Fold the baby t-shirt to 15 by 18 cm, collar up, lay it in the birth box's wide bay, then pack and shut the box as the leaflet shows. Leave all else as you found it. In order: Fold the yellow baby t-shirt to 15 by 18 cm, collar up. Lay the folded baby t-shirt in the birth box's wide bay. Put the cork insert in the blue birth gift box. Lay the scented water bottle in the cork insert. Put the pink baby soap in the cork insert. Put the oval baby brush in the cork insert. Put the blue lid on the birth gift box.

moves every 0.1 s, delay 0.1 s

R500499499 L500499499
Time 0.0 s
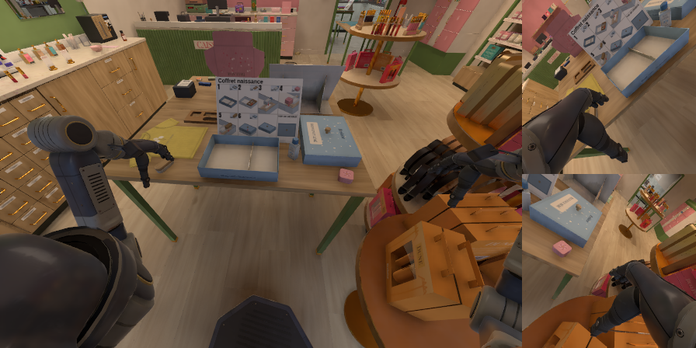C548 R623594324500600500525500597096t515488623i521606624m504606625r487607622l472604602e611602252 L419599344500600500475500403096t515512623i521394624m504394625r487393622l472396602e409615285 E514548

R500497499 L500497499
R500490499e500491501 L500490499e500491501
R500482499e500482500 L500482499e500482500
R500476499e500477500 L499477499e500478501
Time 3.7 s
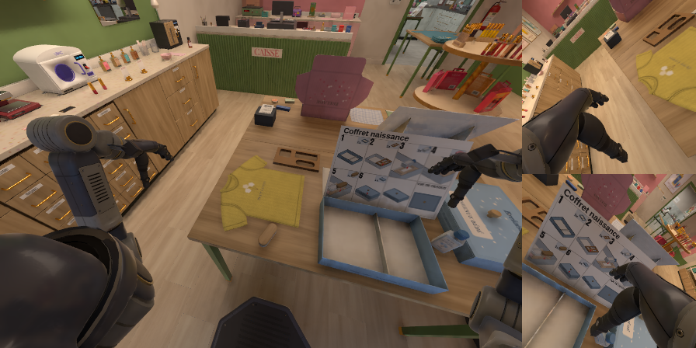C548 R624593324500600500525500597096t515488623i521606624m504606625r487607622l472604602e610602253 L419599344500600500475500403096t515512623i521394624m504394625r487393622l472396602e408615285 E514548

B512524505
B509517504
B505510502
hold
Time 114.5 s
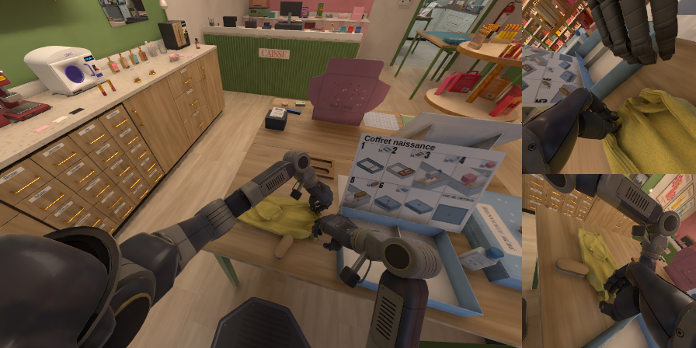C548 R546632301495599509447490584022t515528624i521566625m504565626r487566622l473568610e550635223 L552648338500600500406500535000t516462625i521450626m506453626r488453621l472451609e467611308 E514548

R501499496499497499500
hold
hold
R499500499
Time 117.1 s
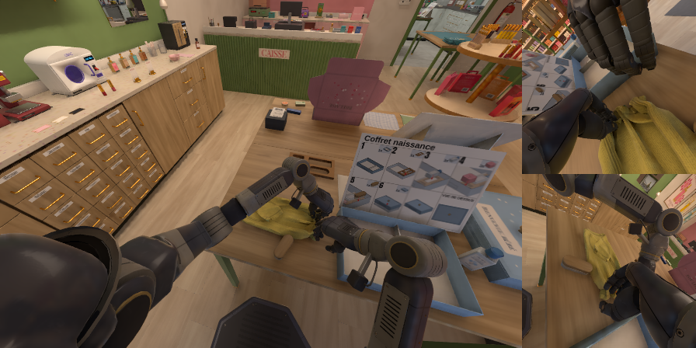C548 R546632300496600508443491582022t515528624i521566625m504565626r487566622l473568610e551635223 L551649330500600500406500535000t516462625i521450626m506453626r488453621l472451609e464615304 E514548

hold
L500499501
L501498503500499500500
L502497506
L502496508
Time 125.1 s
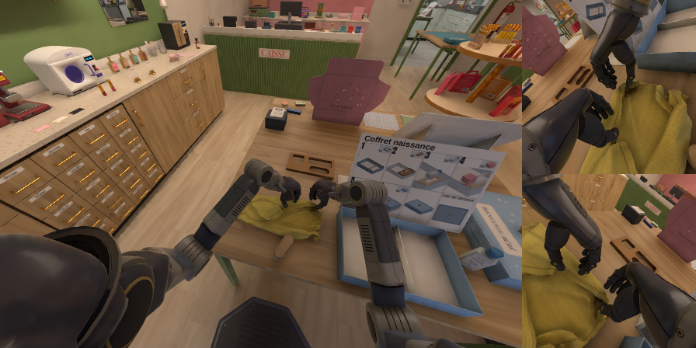C548 R551644343484599497483500599026t515526624i521568625m504567626r487568622l473570610e571630250 L527646344509599487419500441026t515474625i521433625m504433626r488432622l472430609e450628287 E514548

R501509499 L499511499
R500506499 L499508500
R500503499
hold
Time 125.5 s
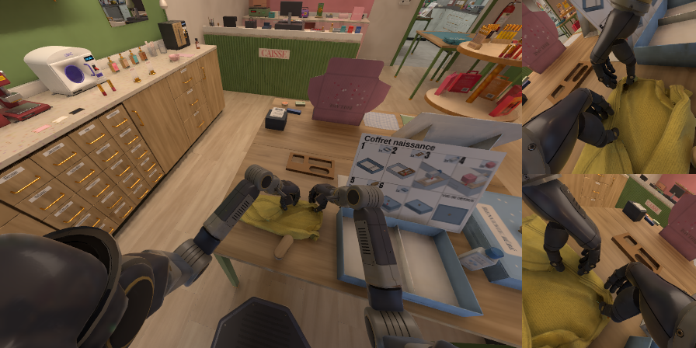C548 R551648343485599497483500599026t515526624i521568625m504567626r487568622l473570610e571630248 L527650344510599487420500440026t515474625i521433625m504433626r488432622l472430609e450629285 E514548

hold
Rt500504500i500496500m500495500r500496500l500496500 Lt500494500i500504500m500505500r500504500l500504500
Rt500505500i500495500m500494500r500495500l500495500 Li500505500r500505500l500505500
Rt500505500i500495500m500494500r500495500l500494500 Lt500494500i500505500m500506500r500505500l500505500
Rt500504500i500495500m500494500r500495500l500494500 Lt500494500i500505500m500506500r500505500l500505500
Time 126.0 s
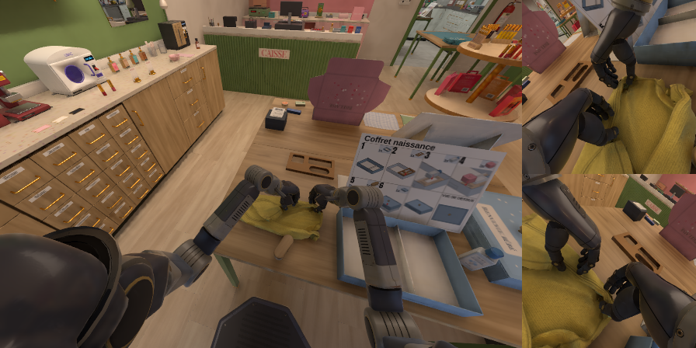C548 R551648343485599498483500599018t515530624i521564625m504562626r487564622l472566610e571630248 L527650344510599488420500440017t515469625i521437625m504437626r488436622l472434609e450629285 E514548

Rt500504500i500495500m500494500r500495500l500494500 Lt500495500i500505500m500506500r500505500l500505500
Rt500504500i500494500m500494500r500495500l500494500 Lt500494500i500505500m500506500r500505500l500505500
Rt500504500i500494500m500494499r500495500l500494500 Lt500494500i500506500m500506500r500505500l500505500
Rt500504500i500494500m500494499r500495500l500494500 Lt500494500i500506500m500506500r500505500l501505500
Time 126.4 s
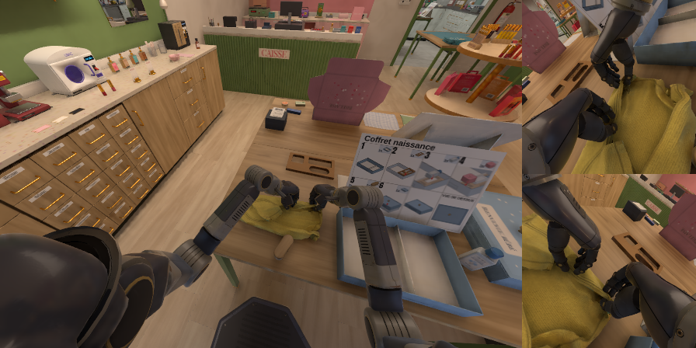C548 R551648343485599498483500599007t515535624i521558626m504555626r487558622l472558610e571630248 L527650344510599488420500440004t515462625i521443626m504444626r488442622l472440609e450629285 E514548

Rt500504500i500494500m500494500r500495500l500494499 Lt500493500i500506500m500506500r500506500l501505500
Rt500505500i500493499m500495500r500495500l500494499 Lt500494499i500506499m500506499r500506500l500505500
Rt500506500i500492498m500495500r500495500l500495500 Lt500494499i500507498m500506499r500506500l500505500
Rt500508499r500494500 Lt501485494i499509496m501505497r500505500l500506500
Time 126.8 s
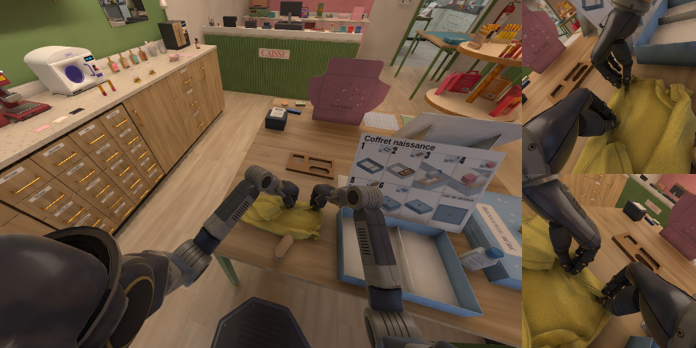C548 R551648343485599498483500599000t515536625i521552626m504550626r487552622l472551609e571630248 L527650344510599488420500440000t515458625i521448626m503450626r488449622l472446609e450629285 E514548

Rt500512497i499493498m500496498 Lt503472487i498516493m501508495
Rt502526489i498486494m501492495 Lt505462479i497521490m501509494
Rt504538481i497479490m501488493
Rt505540478i496477488m501488493 Lt506467481
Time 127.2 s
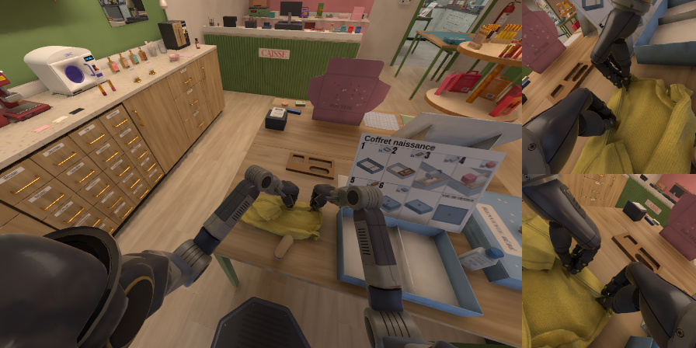C548 R551648343485599498483500599000t516538625i523551626m504549626r487547622l472549610e571630248 L527650344510599487420500440000t514451623i521447626m502453624r488452622l472451609e450629285 E514548

Rt504539479i496477489
Lt506474484
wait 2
R499498499 L500498500
R499496499 L500496501
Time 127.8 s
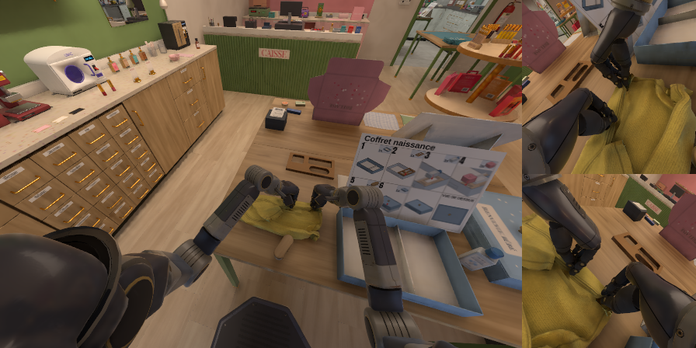C548 R551648343485599498483500599000t515538625i521550626m506549626r487547622l472549610e571630249 L527650344510599487420500440000t514446621i523450626m502453624r488453622l472452609e450629285 E514548

R498492500 L499492503500500501500
R498490500 L498489503
R498490499 L499488502
R499490499 L500488501
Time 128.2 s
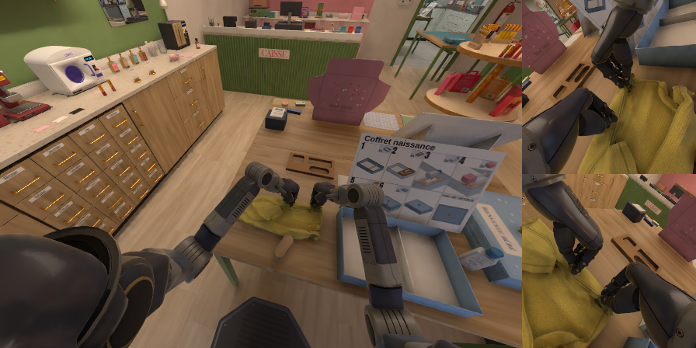C548 R551645343485599498483500599000t515538625i521550626m506549626r487547622l472549610e571630250 L527647345509599487420500440000t513446621i523450625m502453624r488453622l472452609e450627288 E514548

R499491498 L500489501
R499492496 L500491501t502511503i498500500m502497501r500496500l500496500
R499494496 L500493500
R499496497 L500494499t502506502i498502499m501498500l500496500
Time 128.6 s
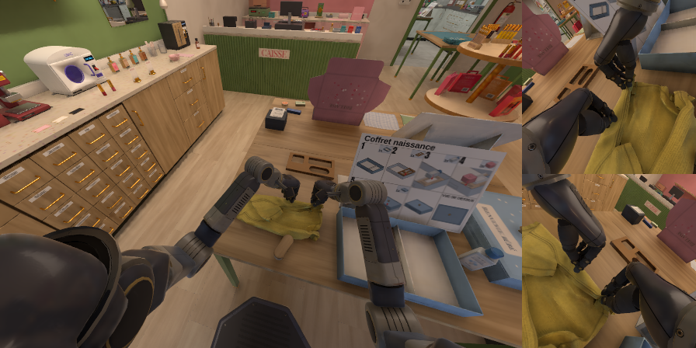C548 R550641342485599498483500599000t515538625i521550626m506549626r487547622l472549610e572629251 L527642346509599487420500440000t514448621i522448626m503452625r488451622l472450609e451626290 E514548

L500496498t503487494i498514494m501503498
Lt504481490i497517492m501505497
Lt504482491i497517493
Li498516493
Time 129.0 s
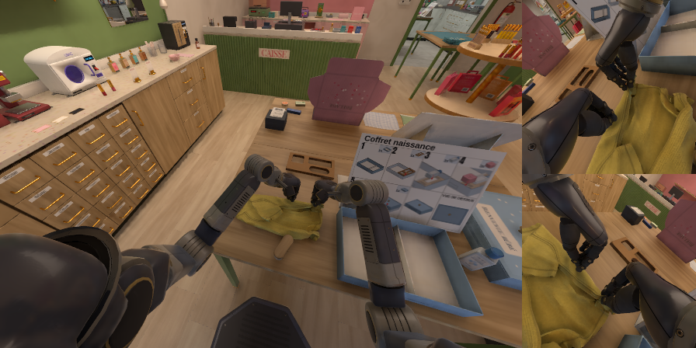C548 R550641342485599498483500599000t515538625i521550626m506549626r487547622l472549610e572629251 L527641346509599487420500440000t513447621i520447626m504451625r488449622l472447609e451626291 E514548

Lt505484491m501506497
Lt504487494i501518493m501504498
Lt504487493
Lt504486493i498517493m501505497
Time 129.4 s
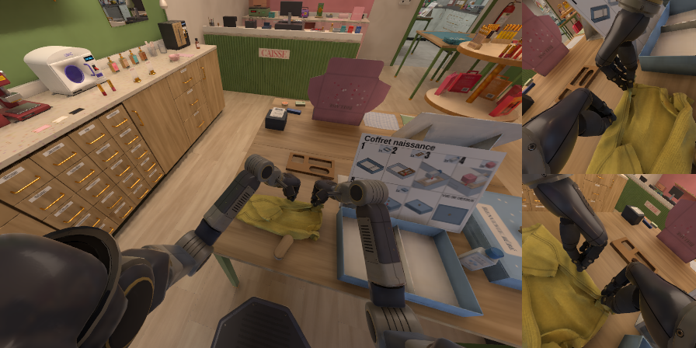C548 R550641342485599498483500599000t515538625i521550626m506549626r487547622l472549610e572629251 L527641346509599487420500440000t515447621i523448626m504451625r488449622l472447609e451626291 E514548

hold
Lt503486492
Lt504490495i500513495m501503498r500498500l500498500
Lt503506500i502502498m500494500r500492500l499493501
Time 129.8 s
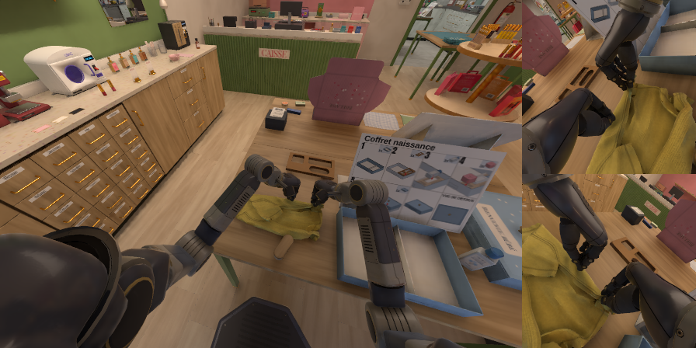C548 R550641342485599498483500599000t515538625i521550626m506549626r487547622l472549610e572629251 L527641346509599487420500440000t513447621i519445627m504451624r488448622l472447609e451626291 E514548

Lt502521503i501491499m500482502r500485500l500485500
Lt501526504i500487499m500485502l500488500
Lt501527505m500488501r500491500
Lt500513502i500493500m500494500r500495500l500495500
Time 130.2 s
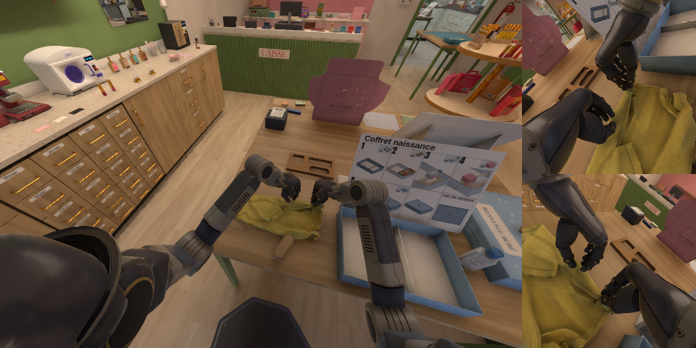C548 R550641342485599498483500599000t515538625i521550626m506549626r487547622l472549610e572629251 L527641346509599487420500440019t515470624i521434626m504436625r488434622l472433609e451626291 E514548

hold
Li500499500
hold
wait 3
R500498498 L500501499
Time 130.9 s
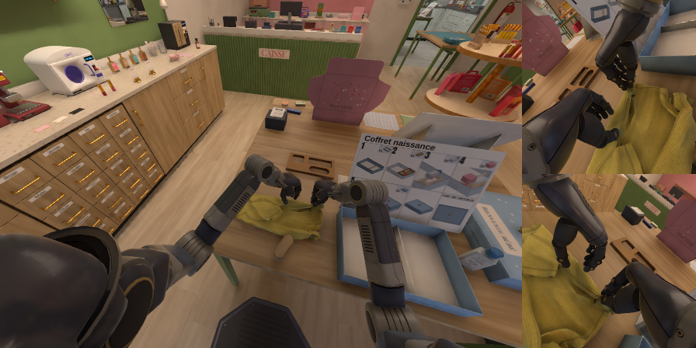C548 R550641342485599498483500599000t515538625i521550626m506549626r487547622l472549610e572629251 L527641346509599487420500440028t515475625i521432626m504432626r488431622l472430609e451626291 E514548

R500496497 L500502498
R501496497 L501505497
R502496497 L501509496
R502496497 L500511496
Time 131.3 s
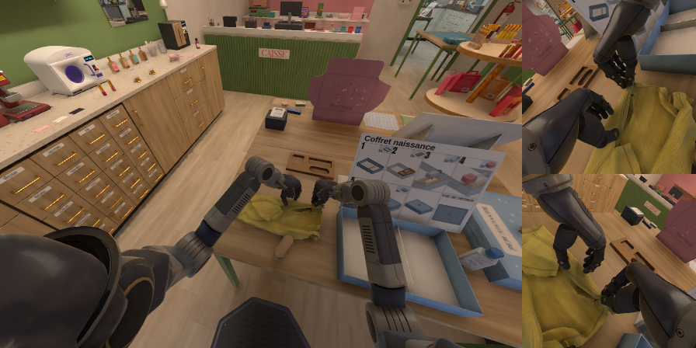C548 R551639341485599498483500599000t515538625i521550626m506549626r487547622l472549610e572629251 L528644345509599487420500441028t515475625i521432626m504432626r488431622l472430609e451627289 E514548

R502496497 L499511498
L499510499
L499510499
R500499499 L500508499
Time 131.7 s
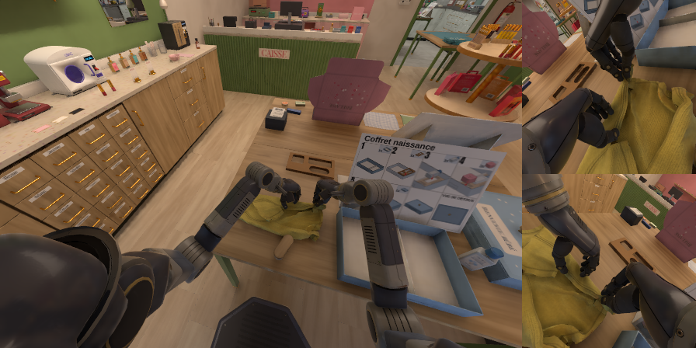C548 R551638340485599498483500599000t515538625i521550626m506549626r487547622l472549610e572629251 L528649344509599487420500441028t515475625i521432626m504432626r488431622l472430609e451628287 E514548

L500505499
L500503499
hold
L500500499m501500500
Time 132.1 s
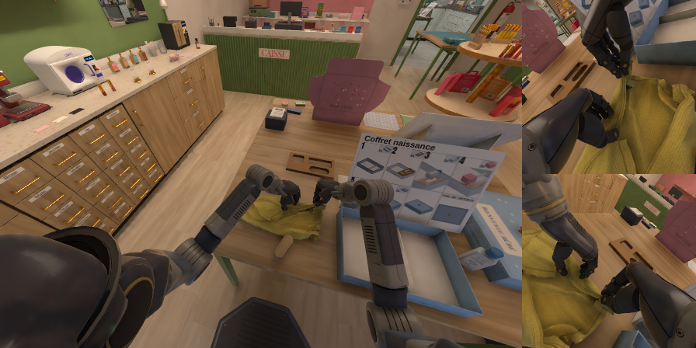C548 R552638340485599498483500599000t515538625i521550626m506549626r487547622l472549610e572629251 L528650344509599487420500440027t515475625i521432626m504432625r488431622l472430609e451628286 E514548

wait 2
Lt500494500i500506500m500505500r500506500l501506500
hold
Lt500494500i500506500m500505500r500506500l500506500
Lt500495500i500506500m500505500r500506499l500506500
Lt500495500i500506500m500505500r500506500l500506500
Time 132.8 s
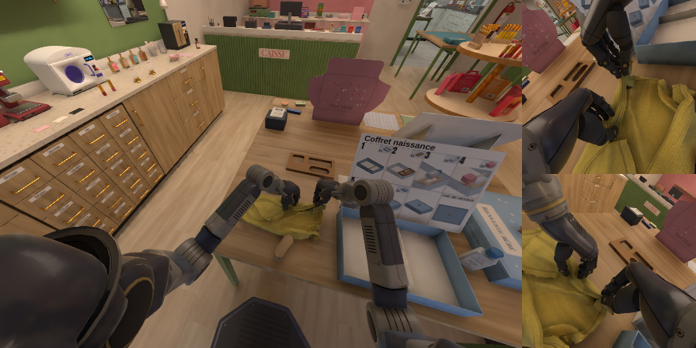C548 R552638340485599498483500599000t515538625i521550626m506549626r487547622l472549610e572629251 L528650344509599487420500441016t515469625i521437626m504437625r488437622l472436610e451628286 E514548

Lt500495500i500507500m500505500r500506500l500506500
Lt500494500i500507500m500505500r500505500l500506500
Lt500494499i500508499m500505500r500506500l500506500
Lt500494500i500508499m500505500r500506500l500506500
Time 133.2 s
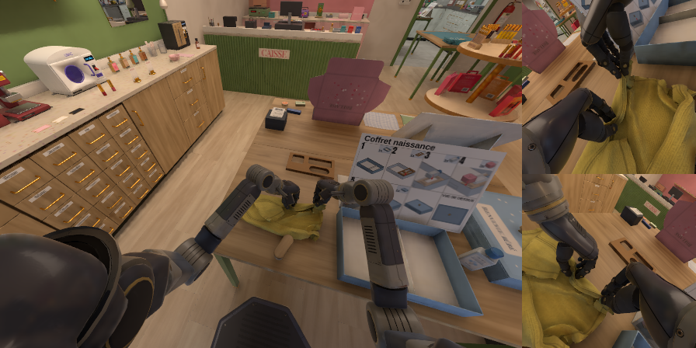C548 R551638340485599498483500599000t515538625i521550626m506549626r487547622l472549610e572629251 L528650344509599487420500441004t515463625i521444627m504443626r487445622l472444610e451628286 E514548

Lt500494500i500508498m500506500r500506500l500506500
Lt500492499m500506499r500506499
Lt500496499i499504499m500507499
Lt500490497i499506498m500503498
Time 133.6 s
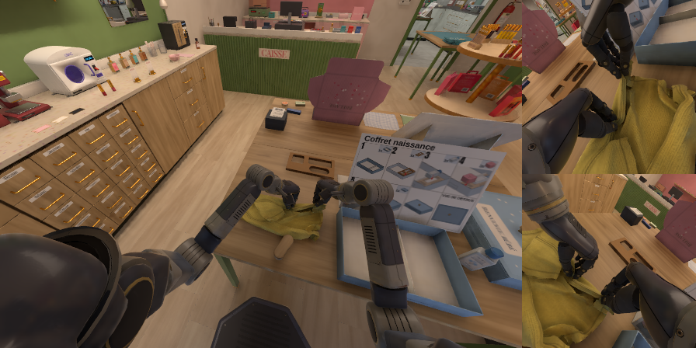C548 R551638340485599498483500599000t515538625i521550626m506549626r487547622l472549610e572629251 L528650344509599488420500440001t515463626i522447626m504447626r487452622l472450610e451628286 E514548

Lt502475491i498514495m500506497r500501500
Lt504463482i497520491m500509494
Lt505458478i497523489m501511494
L499498500
L498495501500500499500m501512494
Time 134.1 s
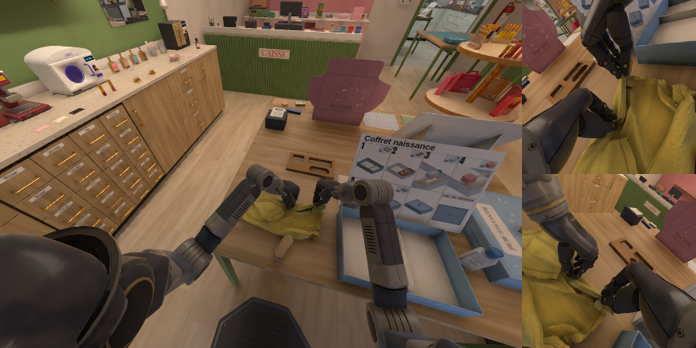C548 R552638340485599498483500599000t515538625i521550626m506549626r487547622l472549610e572629251 L528650345509599487420500441000t515462626i522447626m505447626r487453622l472451610e451628286 E514548

L498491501i497524489e497497506
L498488501
L497488500
L498489499t505458478
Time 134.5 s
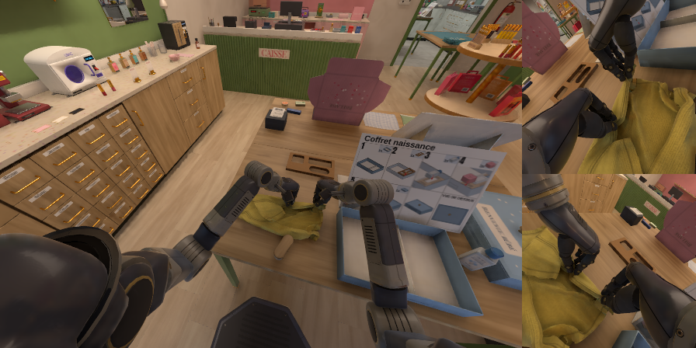C548 R552638340485599498483500599000t515538625i521550626m506549626r487547622l472549610e572629251 L527646345510599487420500440000t515462626i521448626m503448626r487453622l472451610e450627288 E514548

L499490500
L499491500
L500493500
L500495499
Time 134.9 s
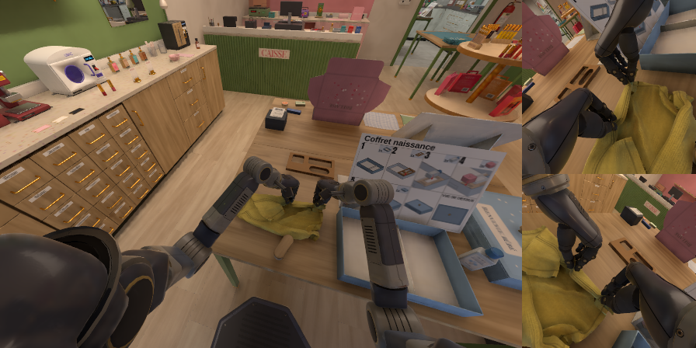C548 R552638340485599498483500599000t515538625i521550626m506549626r487547622l472549610e572629251 L527642346510599487420500440000t515462626i521448626m503448626r487453622l472451610e450626290 E514548

hold
hold
hold
R499500497501500500500 L499499498501500499500
R498502494502500500500 L499500496502500498500
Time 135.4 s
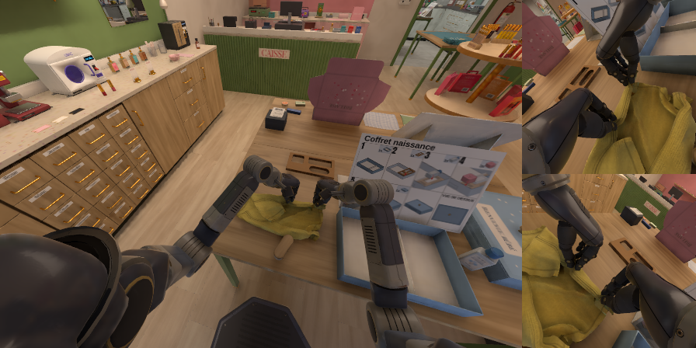C548 R551638340485599498483500599000t515538625i521550626m506549626r487547622l472549610e572629250 L527642345510599488420501441000t515462626i521448626m503448626r487453622l472451610e450627290 E514548

R497504491504500500500 L498501493502500497500
R497506489505500501500 L498502491503500496500
R497507488505500501500 L497504491504500496500
R497507488505500501500 L497505491503500496500
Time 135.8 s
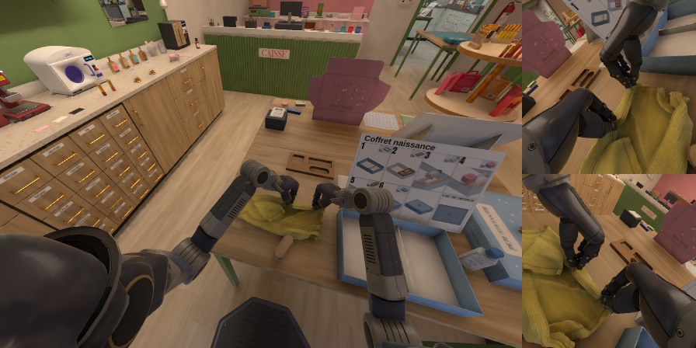C548 R550641337484599504483494598000t515538625i521550626m506549626r487547622l472549610e567633242 L526642343515599492420507441000t515462626i521448626m503448626r487453622l472451610e448630283 E514548

R497508489505500501500 L497506492503500496500
R498509491505500501500 L497508494503500496500
R498509492504500501500 L498509494502500497500
R498508493503500500500 L498508493502500498500
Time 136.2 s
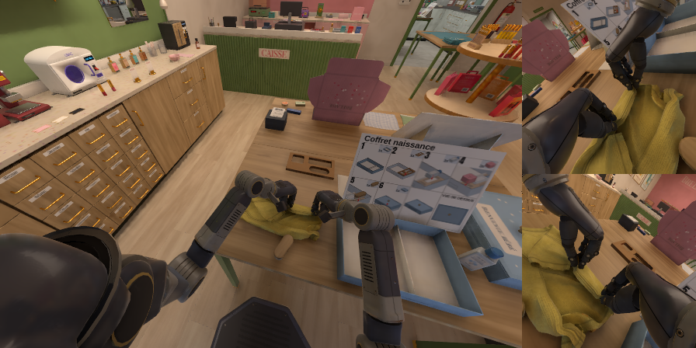C548 R549644333482598511483486598000t515538625i521550626m506549626r487547622l472549610e561635233 L525646340521598496420514441000t515462626i521448626m503448626r487453622l472451610e448633275 E514548

R498506495502500500500 L498506494502500498500
R499504497502500500500 L498504496
L499502497
hold
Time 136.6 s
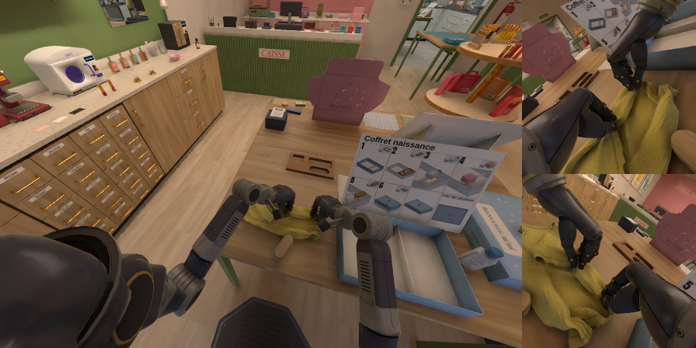C548 R549647332482597514484483597000t515538625i521550626m506549626r487547622l472549610e558635230 L525648338523597498421517441000t515462626i521447626m503447626r487453622l472451610e447634270 E514548

R499500499
hold
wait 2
R501500501499500500500 L500500502
R501501503498500500500 L501500505499500501500
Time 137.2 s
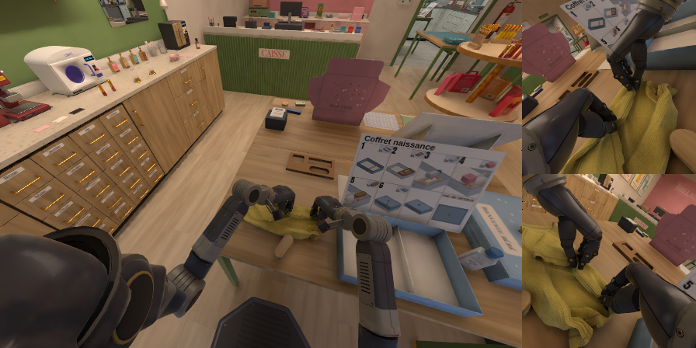C548 R549647332482597514484483597000t515538625i521550626m506549626r487547622l472549610e558635231 L525648338523597498421517441000t515462626i521447626m503447626r487453622l472451610e447634271 E514548

R501502504498500500500 L501500506499500502500
R501502504498500500500 L500500504499500502500
L499499502
R500499500
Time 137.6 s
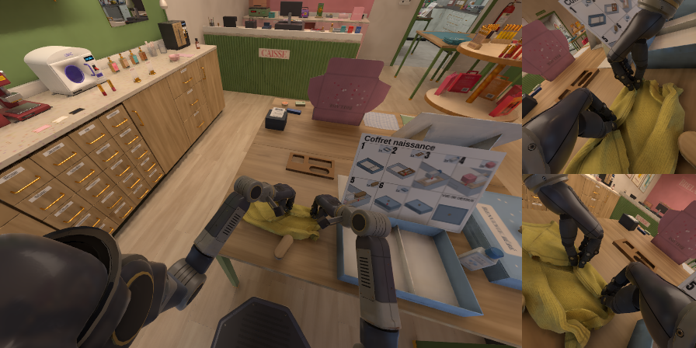C548 R549648333482598511484486598000t515538625i521550626m506549626r487547622l472549610e560635233 L525649341520598496420514441000t515462626i521447626m503447626r487453622l472451610e447633274 E514548

hold
hold
Ri497478489 Lt505459479m502511494
Rt503528487i498487494m499495496r500505500l499505500 Lt504470486i499515493m502505496r500495500l499495500
Rt501506496i500505500m499509499r500510500l499513501 Lt501493496i500498499m501494499r500490500l499488501
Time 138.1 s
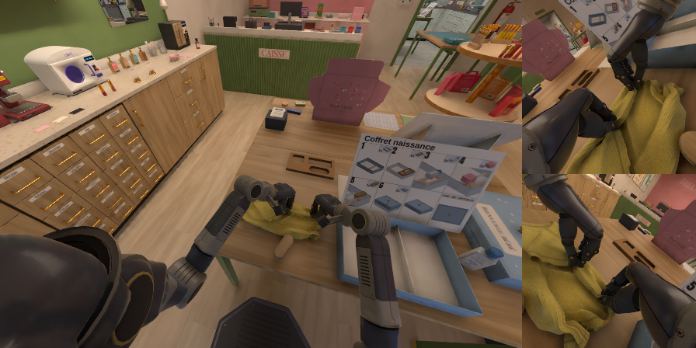C548 R550648333482598511484486598000t515538625i522551626m506549626r487547622l472549610e560635233 L525648341520598496420514441000t515462626i521448626m503447626r487453622l472451610e447633274 E514548

Rt500489499i500514500m499516500r500522502l500517500 Lt500510498i499487499m500489499r500479502l500482500
Rt500486500i501516500m499514500r500516501l501517500 Lt499514499m500487500r500485500l501487500
Rt500484501i500514499m499513500r500510499l501509499 L500500499t499516500i498486499m500489500r500490499l501494499
Rt500493500i500505499m500506499l501504499 Lt500507500i499494500m500495500l501495499
